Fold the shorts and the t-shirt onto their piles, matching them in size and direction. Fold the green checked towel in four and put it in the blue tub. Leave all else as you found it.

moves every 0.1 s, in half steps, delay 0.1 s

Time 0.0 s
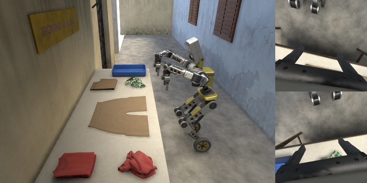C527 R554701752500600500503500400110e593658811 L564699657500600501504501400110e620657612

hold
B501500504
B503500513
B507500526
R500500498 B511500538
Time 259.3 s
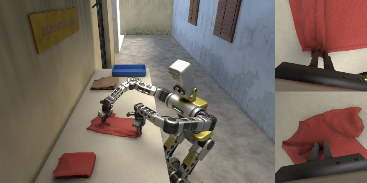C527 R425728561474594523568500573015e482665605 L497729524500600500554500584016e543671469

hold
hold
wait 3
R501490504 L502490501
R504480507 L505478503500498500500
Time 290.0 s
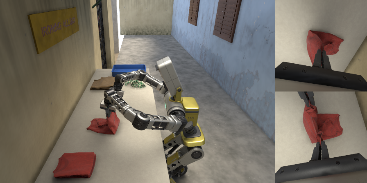C527 R445692562474594479404478520004e502657630 L439695529484595526404479520004e498660466

R486508503 L488506503
hold
hold
hold
hold
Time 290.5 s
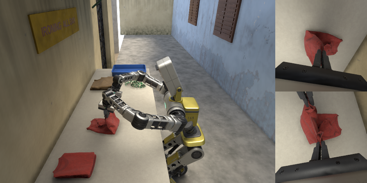C527 R443693563474594480405478520004e501657630 L437696529484595526405478520004e497661467

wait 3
R492502502 L492504502
R483508504 L482508502
R472516505 L472514505
R465520506500500502500 L467518508500500502500
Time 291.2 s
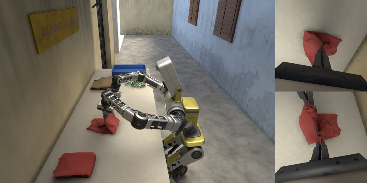C527 R440695563474594480405478520004e500659628 L434697530484595526404478520004e496662470

R459524510 L463522509
R455528511 L459524508500500502500
R455532509499500502500 L457528508500500502500
R457532508 L459530508
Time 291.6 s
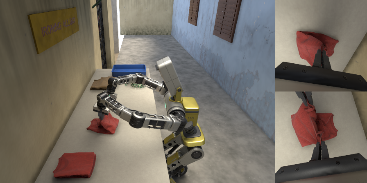C527 R431700565473594480405477520004e498662626 L426702532483595526405477520004e493664475

R459534508500500502500 L463532509501500504500
R459536508 L463532509
R461538509500500502500 L465534508
R465542508 L467536508500500502500
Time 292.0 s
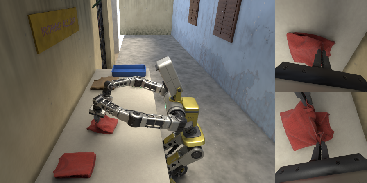C527 R422708567472594479405476520004e495667621 L418709533482595527405476520004e490668482

R469544508500500502500 L468540506
R470544505 L472542505
R477544506500500502500 L479540505500498502500
R483540504 L484536504
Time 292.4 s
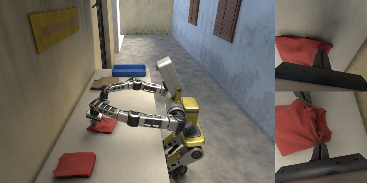C527 R415719569471594480405475519004e493674617 L411719535481594527405475520004e488675492

R488530503 L488528501500500502500
R492522500 L492520500
R496512499 L496512501
hold
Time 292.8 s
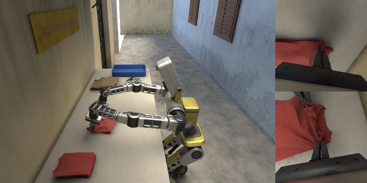C527 R413724569471593480405475519004e492677615 L409724535480594527405474520004e487677494

R500500502
hold
R500500500500500500512 L500498500500500500512
hold
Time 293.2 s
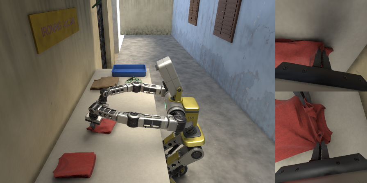C527 R413724569471593480405475519016e492677615 L409724535480594527405474520010e487678494

hold
hold
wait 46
R500500500500500500506 L500500500500500500506
hold
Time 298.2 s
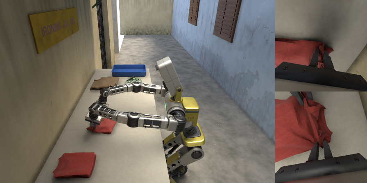C527 R413724569471593480405474519016e492677615 L409724535480594527405474520016e487678494

hold
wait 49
R490502502501500506500 L490502502501500506500
R478504503503500512500 L480502503503500512500
R469504508504500517500 L470502505502500518500
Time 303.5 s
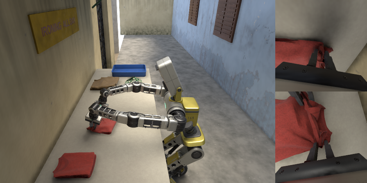C527 R412724569469593480406473519022e492677615 L408724535478594528406472520022e487678494

R465498508505500521500 L463498509503500522504
R466482512502500518500 L464484511505500519500
R471466515500500510500 L470468511503500514500
R487456522 L484460512
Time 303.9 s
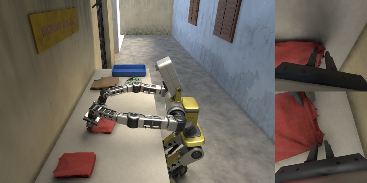C527 R404722572456588483411459518022e492677614 L400722537465588530411458519026e487678496

R502456526500500498500 L497460511498498499500
R514460532499502496500 L508464506495498495500
R522468532499500496500 L516470506
R527474528499500496500 L519476502497498497500
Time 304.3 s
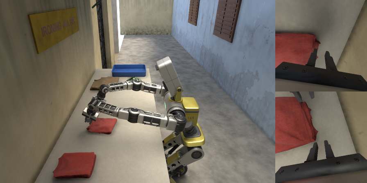C527 R405713578457589482410460519022e494672620 L400714540465589528411459519026e488674502

R528480524499500496508 L521484501497498497506
R524486521 L519490504
R518492514500500498500 L515494501
R510496506 L508496500
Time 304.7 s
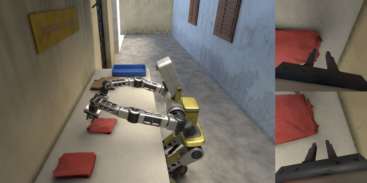C527 R411709583459589482410462519030e496670628 L405710540466590527410461519032e488671495

hold
hold
hold
hold
hold
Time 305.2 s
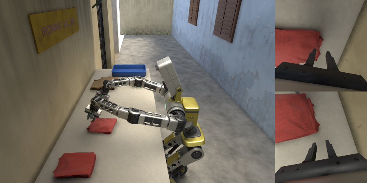C527 R412709583459589482409462519030e496670628 L405710540466590527410461519032e488671495

R509498510 L507500504498500499500
R518494522501500498500 L519498510
R527488535499500496500 L531496517496498499500
R535486543499500494506 L542496519493498498507
R543486551499500494500e530484555 L551496525491498496500
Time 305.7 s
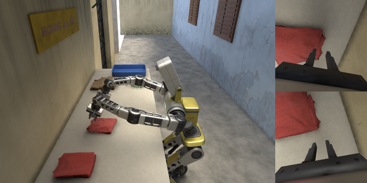C527 R416707589461590482409464519030e500668637 L410710543467591524409462519036e489669491

R550486554499500494500e537486561 L558496527491496496500
R554486555499500494500 L562498528491496496500
R556486552498500492500 L565500530491498496505e511470493
R555486548500500492500 L569502529491498498500e508472498
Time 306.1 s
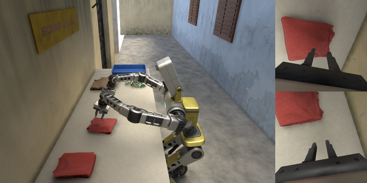C527 R426704599464591481407467520034e506667647 L421709548468593518408465519039e490665488

R554488545499500494500 L569506529491496498500e508478498
R553490541499500496500 L568516527493498498500e506484499
R552492537499500496500 L566522527494498499500
R546492530499500496500 L561526522494498499500
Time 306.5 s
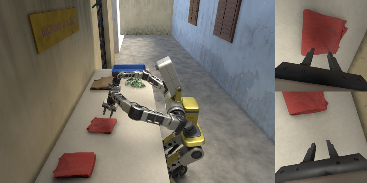C527 R439701611468593480406472520036e518667660 L438711555469595510407468520044e492659488

R539494524499500496508 L552526520
R529496518 L541522515498500499500
R521498511 L527516510498500499500
L514508505
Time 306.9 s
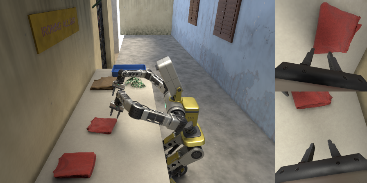C527 R447700615469593479406474520044e523668665 L449716559469595507407469520044e492658489

R502500501
hold
L500500500
L500502500
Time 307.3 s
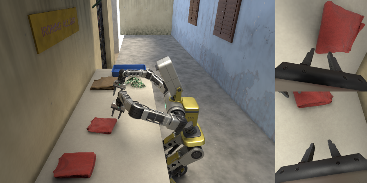C527 R448700616470593480406474520044e523668665 L450717559470595507407469520044e492658489

L500508502500500498500
L501516504499500494500
L501528504498500492500
L501536504498500490492
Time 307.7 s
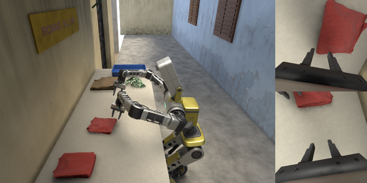C527 R448700616470593480406474520044e523668665 L450721560473596506406472520044e492660490

L501538504
L501536504500500498500
L500528502
L500520500
